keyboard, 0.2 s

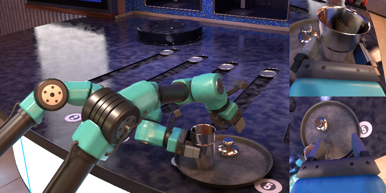R 254 628 1261, 45 82 35, 61 0 -79, 68. L 152 739 1318, 95 17 -27, -27 0 -96, 94. Camera 823, -2 38 92, 100 5 0

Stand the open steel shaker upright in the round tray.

L> a26 r7 w7
